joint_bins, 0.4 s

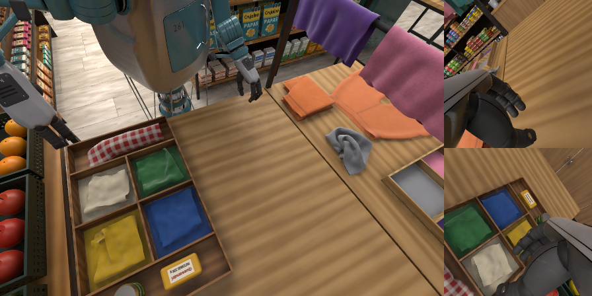R joints 84 134 -62 132 104 -83 20, 195 -488 1052, -37 12 -92, 88 -28 -39, 48, tips 15 15 125, 21 78 125, 4 78 125. L joints 20 5 -50 127 -14 -96 34, 395 8 852, 9 -2 -100, -97 22 -9, 31, tips 15 -24 124, 21 -70 125, 4 -70 125. Torso joints 275. Base. Camera 602 -534 1379, -26 47 -85, 84 53 4

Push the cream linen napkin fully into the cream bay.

127 128 131 128 130 126 127 192 128 118 127 128 139 128 128 139 128 129 126 128 133 127 122 127 147 128 140 128 128 117 128 128 116 128 128 128 128 128
